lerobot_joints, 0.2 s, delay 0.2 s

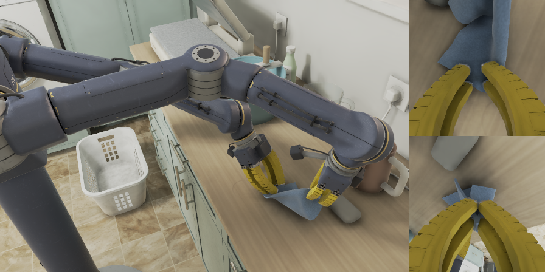R joints 92 3 102 67 49 118 129, 631 -528 100, 0 30 -96, -85 -51 -16, 0. L joints 70 -22 -83 47 84 -61 15, 613 -399 20, 20 -55 -81, -94 -34 0, 15. Camera 161 -880 740, 36 69 -63, 86 -51 -7
{"right_j1.pos": 92.3, "right_j2.pos": 3.1, "right_j3.pos": 102.3, "right_j4.pos": 66.8, "right_j5.pos": 49.2, "right_j6.pos": 117.9, "right_j7.pos": 128.7, "right_grip.pos": 0, "left_j1.pos": 69.7, "left_j2.pos": -22.4, "left_j3.pos": -83.1, "left_j4.pos": 46.9, "left_j5.pos": 83.7, "left_j6.pos": -60.9, "left_j7.pos": 14.6, "left_grip.pos": 14}

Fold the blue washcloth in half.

{"right_j1.pos": 91.0, "right_j2.pos": 4.0, "right_j3.pos": 100.6, "right_j4.pos": 66.0, "right_j5.pos": 50.1, "right_j6.pos": 119.5, "right_j7.pos": 134.4, "right_grip.pos": 0, "left_j1.pos": 69.5, "left_j2.pos": -22.5, "left_j3.pos": -83.2, "left_j4.pos": 46.8, "left_j5.pos": 83.5, "left_j6.pos": -60.7, "left_j7.pos": 14.6, "left_grip.pos": 13}
